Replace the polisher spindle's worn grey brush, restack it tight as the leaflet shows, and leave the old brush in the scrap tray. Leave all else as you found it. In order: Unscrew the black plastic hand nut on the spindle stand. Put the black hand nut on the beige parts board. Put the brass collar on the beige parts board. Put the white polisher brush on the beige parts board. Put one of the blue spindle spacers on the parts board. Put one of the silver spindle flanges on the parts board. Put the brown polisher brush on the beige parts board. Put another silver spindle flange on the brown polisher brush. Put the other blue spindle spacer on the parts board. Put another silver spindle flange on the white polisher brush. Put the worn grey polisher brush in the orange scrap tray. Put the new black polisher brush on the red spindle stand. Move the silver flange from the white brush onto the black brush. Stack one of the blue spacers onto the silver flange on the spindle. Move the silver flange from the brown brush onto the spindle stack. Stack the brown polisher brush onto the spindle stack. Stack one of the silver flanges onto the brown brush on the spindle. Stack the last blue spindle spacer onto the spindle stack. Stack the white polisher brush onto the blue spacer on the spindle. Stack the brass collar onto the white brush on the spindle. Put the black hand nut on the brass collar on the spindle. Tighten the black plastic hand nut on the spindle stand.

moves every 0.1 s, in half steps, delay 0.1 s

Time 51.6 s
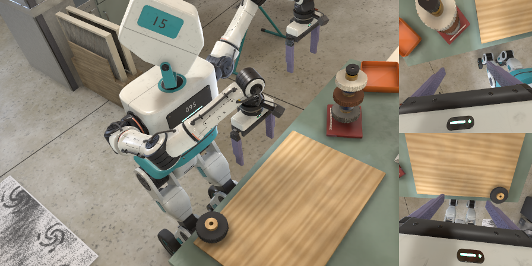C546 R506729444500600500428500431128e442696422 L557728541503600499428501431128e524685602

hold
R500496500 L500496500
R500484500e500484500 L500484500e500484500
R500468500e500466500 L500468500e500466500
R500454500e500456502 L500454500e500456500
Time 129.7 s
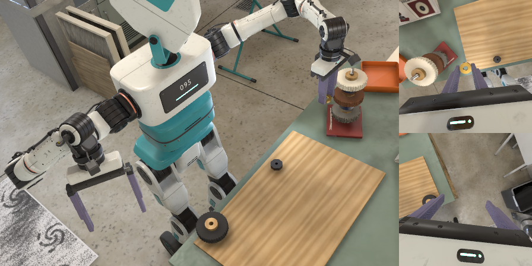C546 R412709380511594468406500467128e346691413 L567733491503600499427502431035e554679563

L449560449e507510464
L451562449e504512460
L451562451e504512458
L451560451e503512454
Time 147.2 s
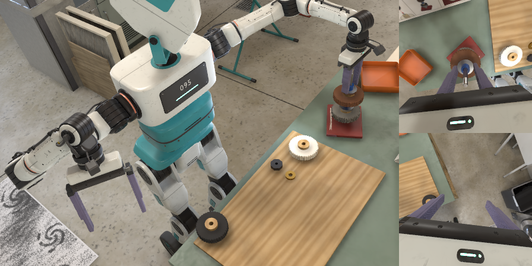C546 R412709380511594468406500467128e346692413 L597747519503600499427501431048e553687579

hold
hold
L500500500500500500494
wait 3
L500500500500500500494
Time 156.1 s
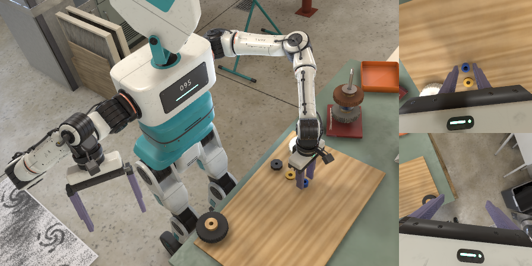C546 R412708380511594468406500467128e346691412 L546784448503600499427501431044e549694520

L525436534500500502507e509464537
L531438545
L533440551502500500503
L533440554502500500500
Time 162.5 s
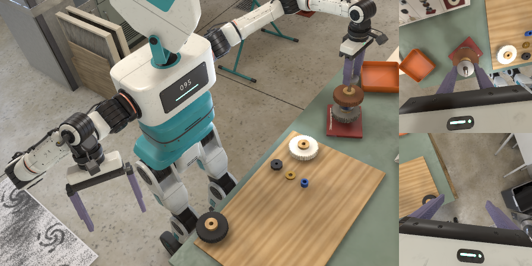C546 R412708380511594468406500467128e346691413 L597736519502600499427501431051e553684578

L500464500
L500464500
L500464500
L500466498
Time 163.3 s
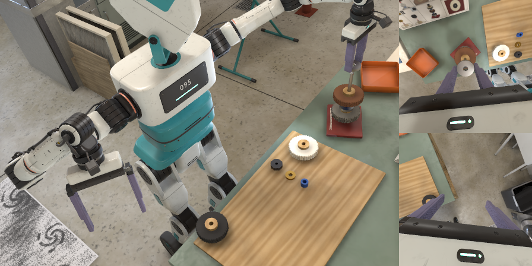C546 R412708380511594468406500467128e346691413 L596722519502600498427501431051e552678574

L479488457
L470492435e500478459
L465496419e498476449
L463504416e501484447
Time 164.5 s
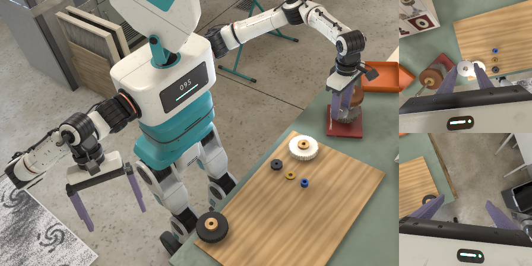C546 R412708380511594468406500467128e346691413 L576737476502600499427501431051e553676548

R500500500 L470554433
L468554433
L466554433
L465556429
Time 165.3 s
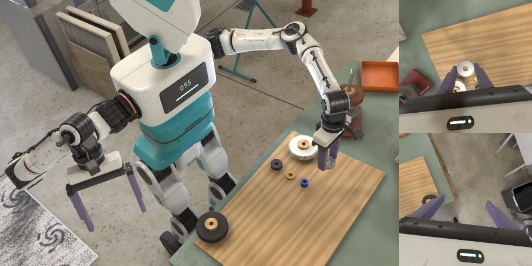C546 R412709380511594468406500467128e346691412 L562762445502600499427501431051e548686520

L481558457
L489562476
L496562491
L499560496e498526492
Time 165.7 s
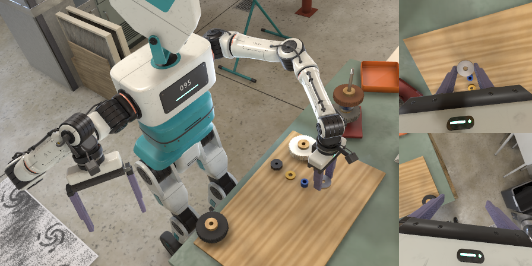C546 R412709380511594468406500467128e346691412 L558775438502600499427501431051e544694510

L500556498e496520493
L500542502e499518496
Re498496502 L500528502
L500518502
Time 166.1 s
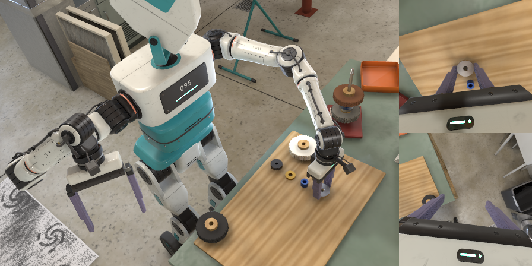C546 R412709380511594468406500467128e346692412 L558786437503600499427501431051e543700509

L500512500
L500508500
L500504500
hold
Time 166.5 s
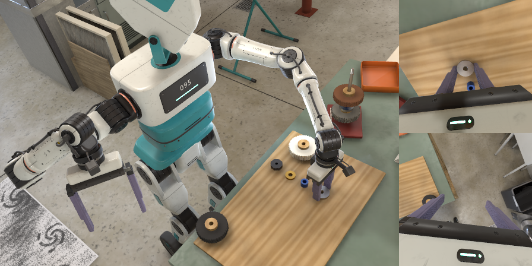C546 R412709380511594468406500467128e346691413 L558789437503600499427501431051e543701509

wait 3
L500500500500500500505
hold
L500500500500500500519
hold
hold
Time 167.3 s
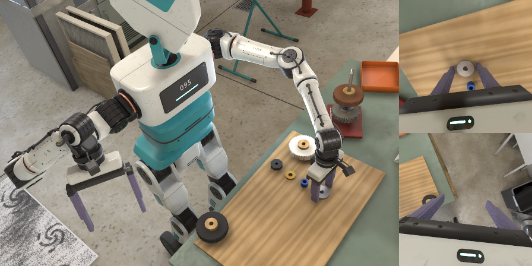C546 R412709380511594468406500467128e346691413 L558789438503600499427501431070e543701509

L502500500
hold
hold
hold
L500490500
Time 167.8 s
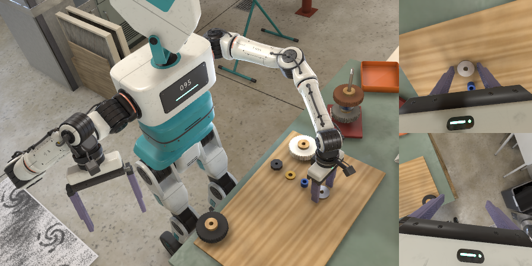C546 R412709380511594468406500467128e346691413 L558789437503600499427501431070e543701509

L500478502
L501460504
L504444509
L511438526
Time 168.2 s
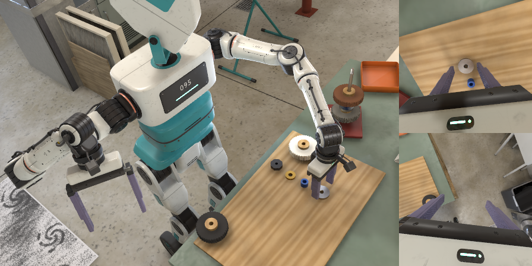C546 R412709380511594468406500467128e346691413 L558782438503600498427501431070e544699510

L519438543502500500503
L525436552
L526436556500500502497
L526434558e518460560
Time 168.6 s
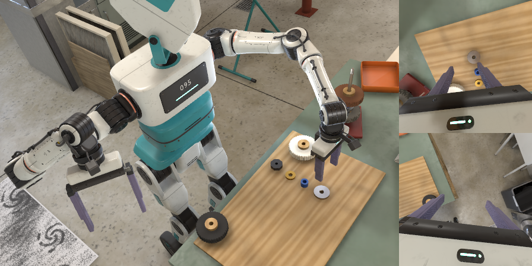C546 R412709380511594468406500467128e346691413 L563768448503600499427501431073e548691519

L524434560500500502493
L525430562
L527428562502500500500
L528428558
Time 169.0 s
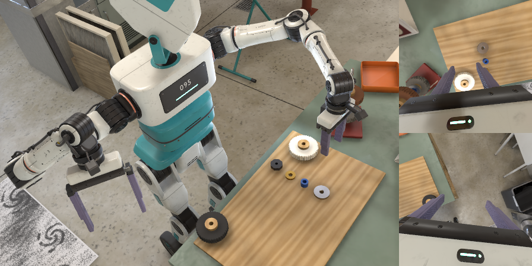C546 R412709380511594468406500467128e346691413 L569753461503600498427501431066e552683533

L528430556e501470545
L528432560e499472545
L531436561502500502497e499478543
L531438563502500500507e497482544
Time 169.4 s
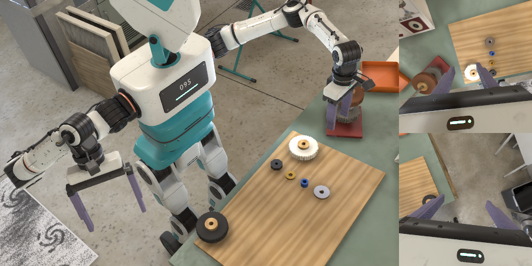C546 R412709380511594468406500467128e346691413 L575738474503600499427501431066e553677544

L530436565500500500500
L528440566
L530446565
L533464571
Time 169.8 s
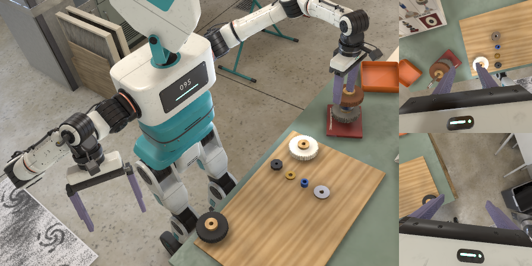C546 R412709380511594468406500467128e346691413 L582724488502600498427500431063e552673554

L536480578
L539490582e497504547
L541494580e495504544
L536498576
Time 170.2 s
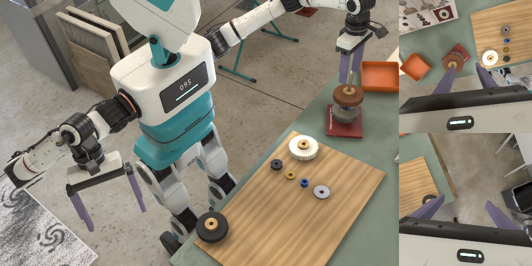C546 R412709380511594468406500467128e346691413 L590720505502600498427500431063e552674565

L531504571
L523518553
L514532530
L507544513
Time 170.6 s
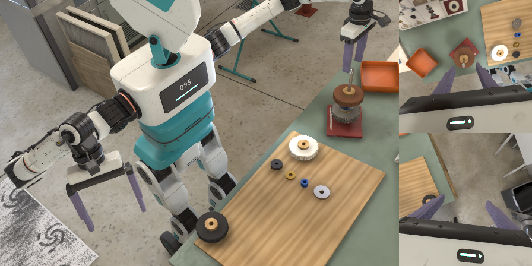C546 R412708380511594468406500467128e346691413 L596722519502600498427500431063e552678574

L503554505
L500558502
L500558500e502516512
L502554498
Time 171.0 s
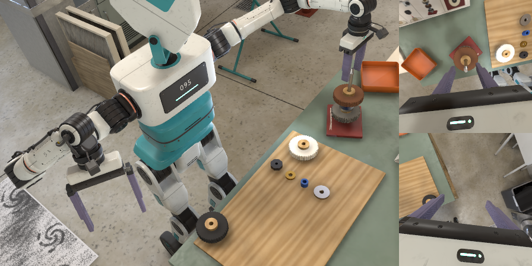C546 R412708380511594468406500467128e346691413 L596734520503600499427501431063e552683578

L503550495
L502548498
L502544498
L502534500
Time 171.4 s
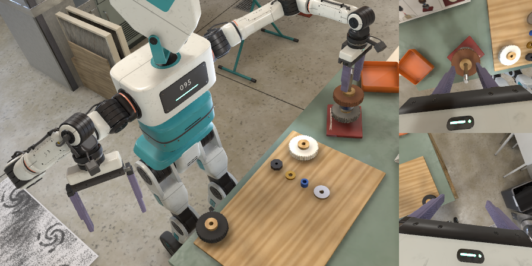C546 R412709380511594468406500467128e346691413 L597745519502600499427501431063e553686579

L502524500
L500520500
L500518502
L500512500
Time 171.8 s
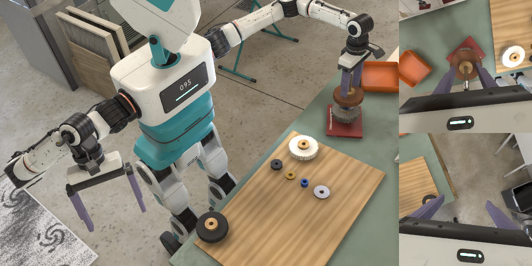C546 R412709380511594468406500467128e346691413 L597751519502600499427501431063e553688580

L500506498
hold
hold
L498500498
L498500498500500500492
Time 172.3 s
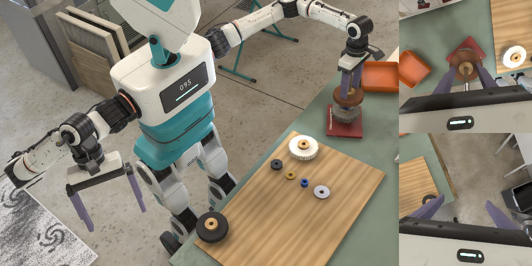C546 R412709380511594468406500467128e346691413 L597752519502600499427501431063e553689580

hold
hold
L500500500500500500492
hold
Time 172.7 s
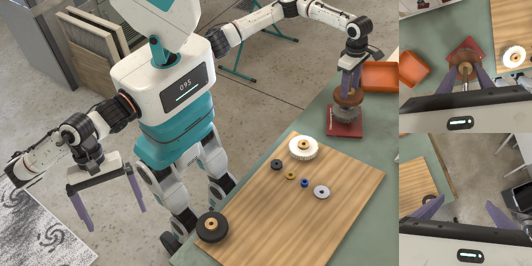C546 R412709380511594468406500467128e346691413 L597752519503600499427501431055e553689580

L500500500500500500492
hold
L500502500500500500492
hold
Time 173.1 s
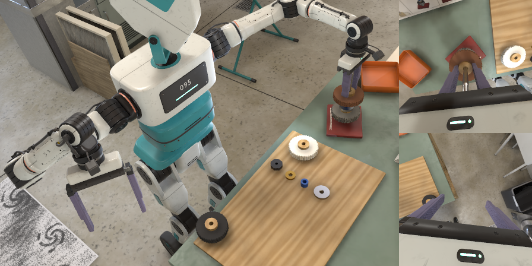C546 R412709380511594468406500467128e346691413 L597752519503600499427501431042e553689580

L500500500500500500492
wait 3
L502496500
L502486500
L502478500
L502470500
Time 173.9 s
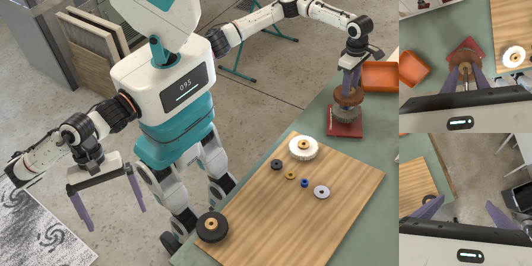C546 R412709380511594468406500467128e346691413 L597751519502600499427501431041e553689580

L502464498e498482492
L500462500e497480495
L500462502
L500464502
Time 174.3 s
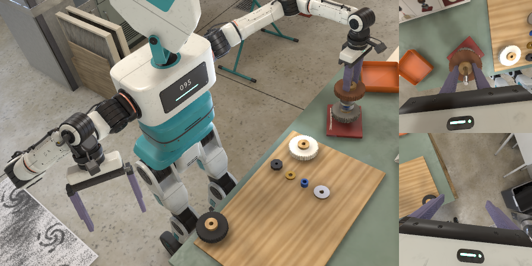C546 R412709380511594468406500467128e346691413 L597744519502600499427501431041e553686579

L500464502
L502464500
L500464500
L500464502
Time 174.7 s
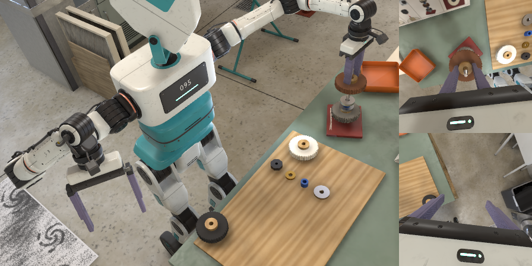C546 R412709380511594468406500467128e346691413 L597736519502600498427501431041e553683578

L500466502
L500464500
L500464500
L498462500
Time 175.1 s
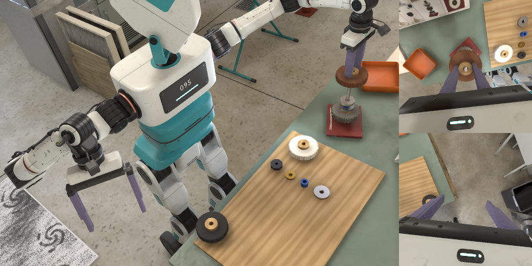C546 R412709380511594468406500467128e346691413 L597728519502600499427501431041e552681576

L500462500
L500464500e495478487
L500466498e496478489
L498466498
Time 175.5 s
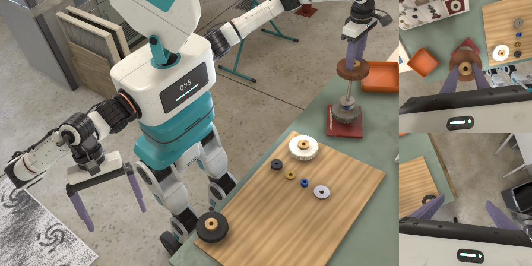C546 R412709380511594468406500467128e346691413 L597720519502600499427501431041e552677573

L500470498
L500474498
L498478492
L492484473
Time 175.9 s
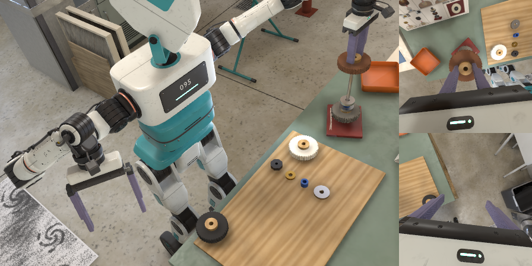C546 R412709380511594468406500467128e346691413 L597713519502600499427501431041e551674571

L484488452
L476492431
L469496418e498482447
L466504415e495484446
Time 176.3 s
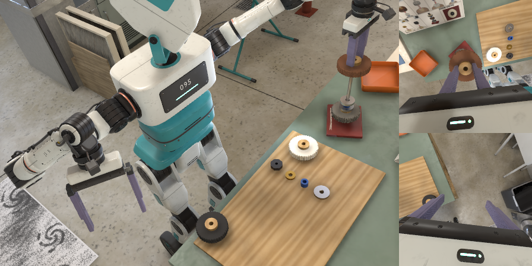C546 R412709380511594468406500467128e346691413 L593711509503600499427501431041e551671563

L469512418
L476532431
L482554440
L483570448
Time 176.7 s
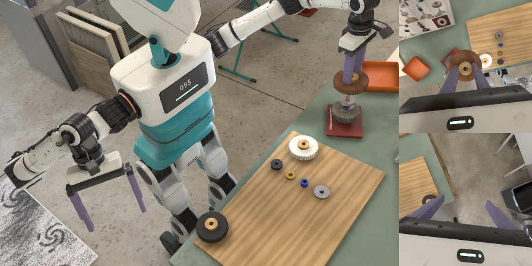C546 R412709380511594468406500467128e346691413 L587714492503600499427501431041e551670552

L484578452
L484578452e508522480
L484576452e505520473
L484578452e506524468
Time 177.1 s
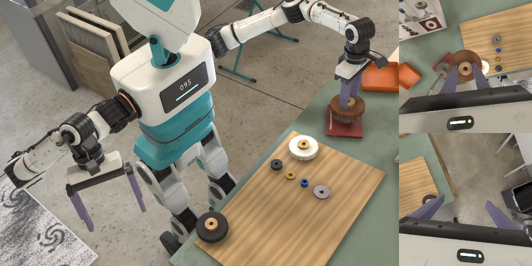C546 R412708380511594468406500467128e346691413 L583731481503600499427501431041e553675548

L484580450e505528466
L484576452e503528465
L483574456e503528465
L486574462e502530469
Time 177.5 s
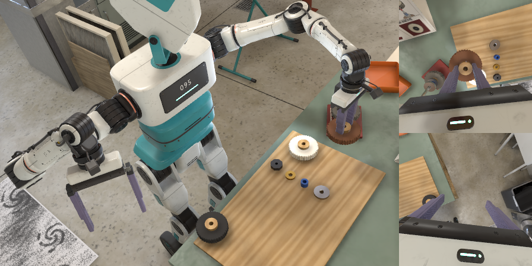C546 R412709380511594468406500467128e346691413 L580748470502600499427501431041e554681540

L492572471e503532473
L494570483e503530483
L496564491
L495560497
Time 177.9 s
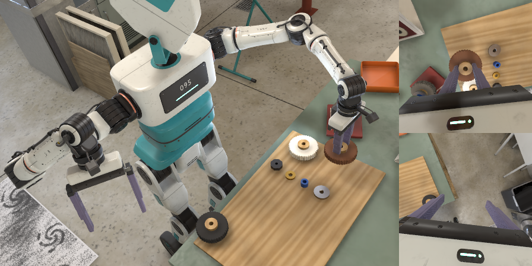C546 R412709380511594468406500467128e346691413 L578765463502600499427501431041e554688534

L496552499
L496540501
L498528498
L498518498
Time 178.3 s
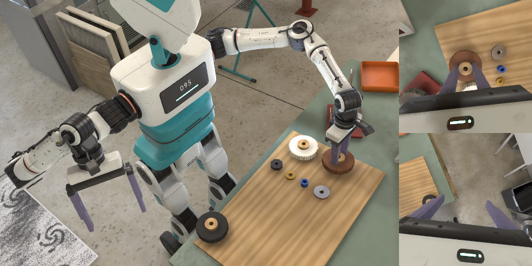C546 R412709380511594468406500467128e346691413 L577776463503600499427501431041e555693533

L498512500
L498506500
L498504502
hold
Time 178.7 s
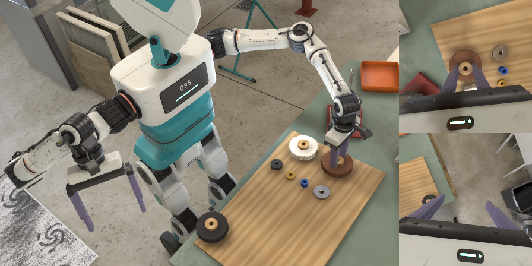C546 R412709380511594468406500467128e346691413 L576780463503600499427501431041e555695533

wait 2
L500500500
L500500500500500500508
hold
L498500500500500500519
hold
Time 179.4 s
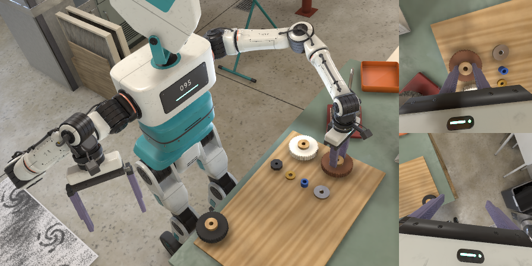C546 R412709380511594468406500467128e346691413 L576780463503600499427501431041e555695533

hold
hold
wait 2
L500490500
L500480502
